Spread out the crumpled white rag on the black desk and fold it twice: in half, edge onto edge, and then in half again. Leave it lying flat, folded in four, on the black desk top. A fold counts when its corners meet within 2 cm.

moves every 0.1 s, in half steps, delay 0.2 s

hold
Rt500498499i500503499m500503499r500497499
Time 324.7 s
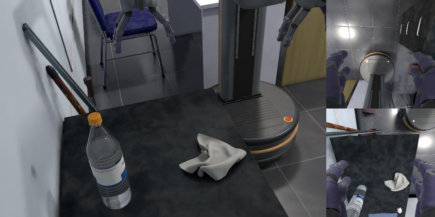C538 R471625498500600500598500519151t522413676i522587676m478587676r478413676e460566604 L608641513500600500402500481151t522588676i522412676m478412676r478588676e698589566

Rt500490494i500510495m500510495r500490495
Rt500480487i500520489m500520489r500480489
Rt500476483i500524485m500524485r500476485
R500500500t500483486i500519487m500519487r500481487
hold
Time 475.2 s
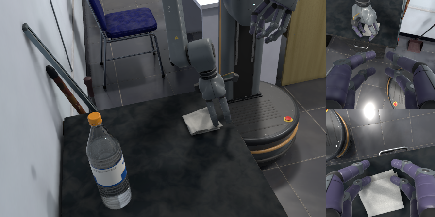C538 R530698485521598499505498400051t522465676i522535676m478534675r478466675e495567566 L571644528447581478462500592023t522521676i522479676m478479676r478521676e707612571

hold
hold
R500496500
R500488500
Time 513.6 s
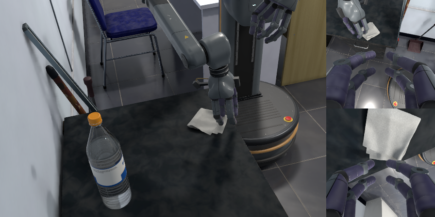C538 R534691474516599496526500596026t522477676i522522676m478522676r478478676e474593565 L571644528447581478462500592023t522521676i522479676m478479676r478521676e707612571

R500502500
hold
hold
R499512501503500500500t500498500i500502500m500502500r500498500
R500522500504500499500
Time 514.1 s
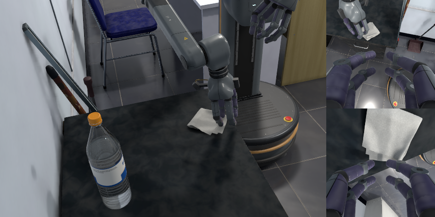C538 R534692474516599495527500596026t522477676i522522676m478522676r478478676e474593565 L571644528447581478462500592023t522521676i522479676m478479676r478521676e707612571

R500526500504500499500i500502500r500498500
R499522499504500499500
R500518500
R501516501497500500500t500498500i500502500m500502500r500498500
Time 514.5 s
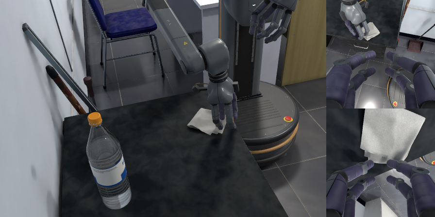C538 R534696474517599498527497596029t522476676i522524676m478524676r478476676e475595563 L571644528447581478462500592023t522521676i522479676m478479676r478521676e707612571

hold
R500506503t500496500i500504500m500504500r500497500
R501508504i500505501
R500504506t500496500i500508501m500503500r500497500
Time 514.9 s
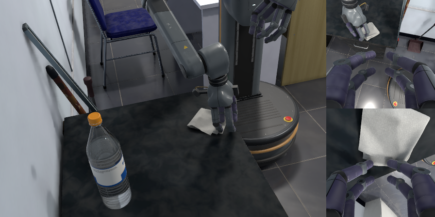C538 R534698474517599498527498596031t522474676i522524675m478526676r478474676e476595562 L571644528447581477462500592023t522521676i522479676m478479676r478521676e707612571

R500496506i500509502m500502500
R500486503t500497501i500509502e491502508
R500468500t500499501e493496510
R497454503t500496500i500504500m500505500r500495500e491492514
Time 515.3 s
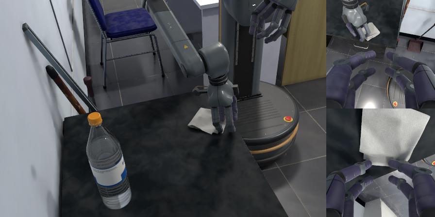C538 R534698475517599498526498596041t522470676i522530676m478529676r478471676e475595563 L571644528447581478462500592023t522521676i522479676m478479676r478521676e707612571

R477454516t500494500i500505500m500508500r500492500
R453462532t500497500i500500499m500504500r500496500
R435476545t500491500i500507500m500509500r500491500
R428486549t500491500i500509500m500509500r500490500
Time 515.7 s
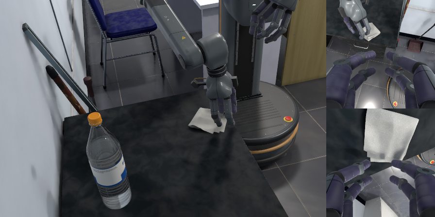C538 R531689477517599497527498596052t522465676i522536676m478535676r478465676e469595571 L572644528446581478462500592023t522521676i522479676m478479676r478521676e707612571

R434494547t500492500i500508500
R447500540
R470502523
R489502508m500501500
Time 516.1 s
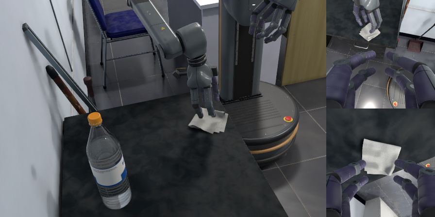C538 R517686487518598497527498596068t522456676i522544676m478543676r478456676e458607585 L571644528446581478462500592023t522521676i522479676m478479676r478521676e707612571

hold
hold
R501498501508542500500e510464496
R500500500516584499500e516442496
